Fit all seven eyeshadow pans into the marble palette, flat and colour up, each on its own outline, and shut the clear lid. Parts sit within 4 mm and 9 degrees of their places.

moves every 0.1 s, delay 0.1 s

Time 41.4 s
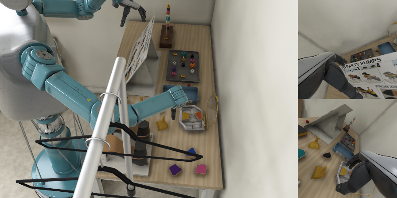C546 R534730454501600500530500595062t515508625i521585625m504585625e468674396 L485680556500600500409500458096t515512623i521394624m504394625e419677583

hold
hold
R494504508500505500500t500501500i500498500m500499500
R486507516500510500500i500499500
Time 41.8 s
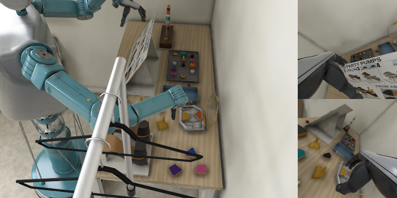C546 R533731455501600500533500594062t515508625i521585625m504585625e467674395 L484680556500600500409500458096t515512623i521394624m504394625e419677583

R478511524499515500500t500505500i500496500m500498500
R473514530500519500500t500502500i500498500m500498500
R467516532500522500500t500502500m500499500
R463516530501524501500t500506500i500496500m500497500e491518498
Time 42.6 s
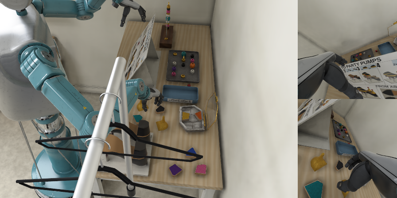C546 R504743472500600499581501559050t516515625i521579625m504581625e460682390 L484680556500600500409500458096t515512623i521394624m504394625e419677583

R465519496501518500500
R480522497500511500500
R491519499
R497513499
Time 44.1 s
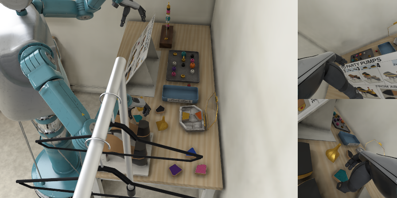C546 R490758470500600500592500539054t515512625i521581625m504581625e453692391 L484680556500600500409500458096t515512623i521394624m504394625e419677583

R500511501
R500508501
hold
hold
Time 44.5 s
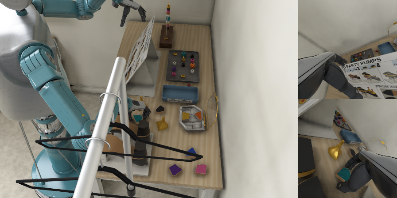C546 R490761470500600500592500539054t515512625i521581625m504581625e452694391 L484680556500600500409500458096t515512623i521394624m504394625e419677583

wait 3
R500500499t500506500i500494500m500494500
R500501498t500511500i500489500m500489500
Rt500512500i500488500m500488500
Rt500511500i500488500m500488500
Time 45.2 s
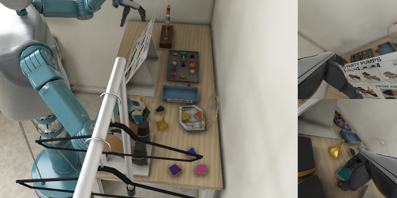C546 R490762470500600500592500539037t515520625i521572625m504572626e452694391 L484680556500600500409500458096t515512623i521394624m504394625e419677583

Rt500500499i501500500m500500499
Rt500505498i500499499m500500499
R499500500t501511497i500496498m500499498
Rt501512498i499494499m500497499
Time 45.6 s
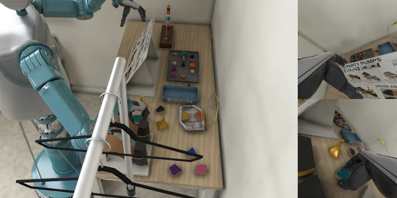C546 R490762470500600500592500539035t515521624i521572625m504572625e452694391 L484680556500600500409500458096t515512623i521394624m504394625e419677583

Ri499492499m500495499
Rt500511498
hold
hold
R500491500
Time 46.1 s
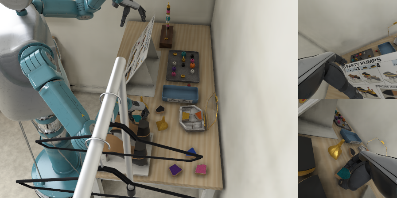C546 R490762470500600500592500539034t515522624i521571625m504571625e452694391 L484680556500600500409500458096t515512623i521394624m504394625e419677583

R501481500
R503471499
R506465499500499501500
R517463497
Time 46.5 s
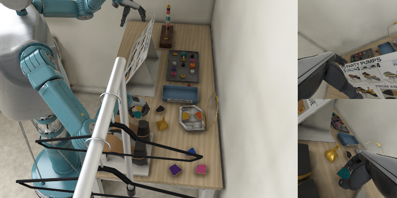C546 R491750470500600500592500539034t515522624i521571625m504571625e454689389 L484680556500600500409500458096t515512623i521394624m504394625e419677583

R529464496500499500500
R537466494500498500500
R540468493500498500500e512480500
R542469493500498500500
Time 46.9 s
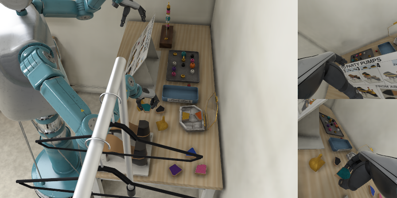C546 R506736467500600500591500541034t515522624i521571625m504571625e458681388 L484680556500600500409500458096t515512623i521394624m504394625e419677583

R543473493500498500500
R545485492501498500500
R547499491501498500500
R546514492500498499500
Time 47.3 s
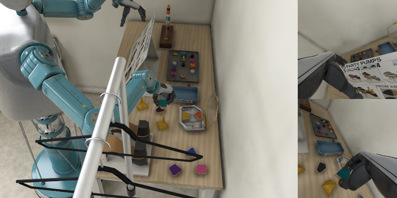C546 R525729464499600500590501544034t515522624i521571625m504571625e463679392 L484680556500600500409500458096t515512623i521394624m504394625e419677583

R543524493500498499500
R541530494500498499500
R541530493500498499500
R536530494
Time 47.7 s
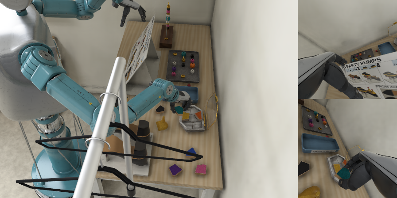C546 R543740461499600501588500547034t515522624i521571625m504571625e468684402 L484680556500600500409500458096t515512623i521394624m504394625e419677583

R530529495499499499500
R519527497
R510523498500499499500
R503517499
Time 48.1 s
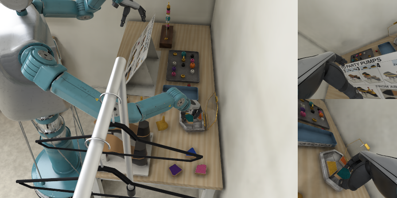C546 R552751460499600500587500548034t515522624i521571625m504571625e471688412 L484680556500600500409500458096t515512623i521394624m504394625e419677583

R500509500
R500504501
hold
hold
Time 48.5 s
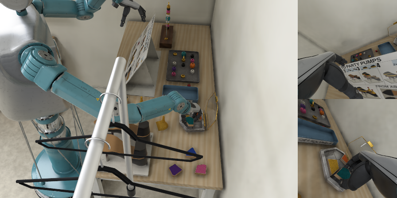C546 R553754460500600500587500549034t515522624i521571625m504571625e471689414 L484680556500600500409500458096t515512623i521394624m504394625e419677583

hold
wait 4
R500501500501500500500
R500503500502500499500
R500505500
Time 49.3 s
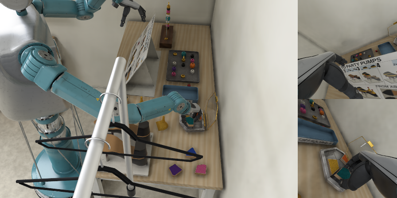C546 R553754460501600502587499549034t515522624i521571625m504571625e470689414 L484680556500600500409500458096t515512623i521394624m504394625e419677583

R500505500
R500503500
R500502501
R499503502
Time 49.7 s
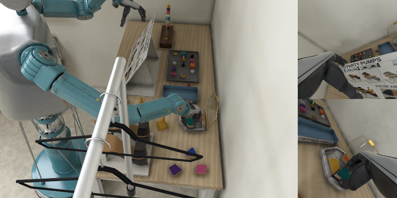C546 R553756460501600502587498548034t515522624i521571625m504571625e470690414 L484680556500600500409500458096t515512623i521394624m504394625e419677583

R499503502
R499502500
R498502499
R498502499
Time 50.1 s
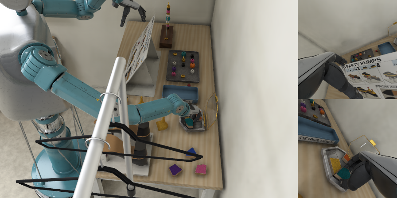C546 R552757460501600502587498549034t515522624i521571625m504571625e470690414 L484680556500600500409500458096t515512623i521394624m504394625e419677583

hold
R499501500
hold
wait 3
Rt501505499i500496499m501498499
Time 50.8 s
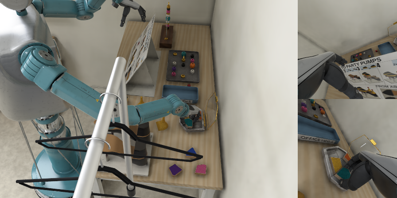C546 R552757460501600502587498549036t515521624i521572626m504571626e470691414 L484680556500600500409500458096t515512623i521394624m504394625e419677583

Rt500499500i500499500m500499500
Ri500501500m500501500
Rt500499500i500502500m500502500
Rt500498500i500503500m500503500
Rt500497500i500503500m500503500
hold
Rt500499500
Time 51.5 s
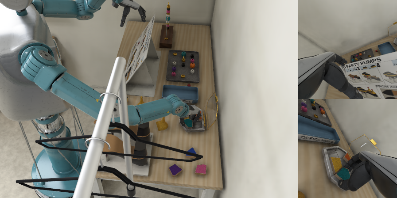C546 R552757460501600502587498549040t515519624i521575626m504574626e470691414 L484680556500600500409500458096t515512623i521394624m504394625e419677583

Rm500501500
hold
hold
R502500501
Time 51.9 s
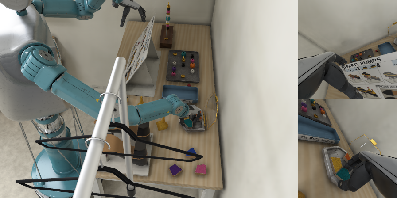C546 R552757460501600502587498549043t515518624i521576626m504576626e470691414 L484680556500600500409500458096t515512623i521394624m504394625e419677583

R503500501
R503499502
hold
hold
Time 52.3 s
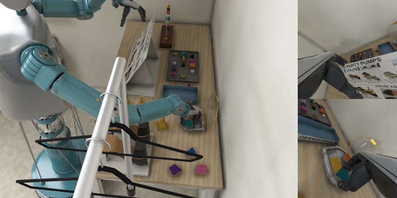C546 R552757461501600502587498549044t515517624i521576626m504576626e470691415 L484680556500600500409500458096t515512623i521394624m504394625e419677583

hold
R500500500
R498500499
hold
